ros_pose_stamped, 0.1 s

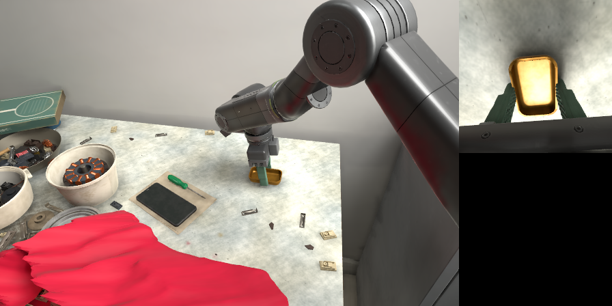R 700 -20 17, -11 -11 -99, 70 -71 0, 49. Camera 183 368 613, 69 -37 -63, -51 -86 -5
pose: {position: {x: 0.6997, y: -0.0200, z: 0.0173}, orientation: {x: 0.922, y: 0.380, z: -0.071, w: 0.030}}
gripper: {position: 0.0491}

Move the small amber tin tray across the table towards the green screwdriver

pose: {position: {x: 0.6996, y: -0.0198, z: 0.0175}, orientation: {x: 0.922, y: 0.380, z: -0.070, w: 0.030}}
gripper: {position: 0.0701}
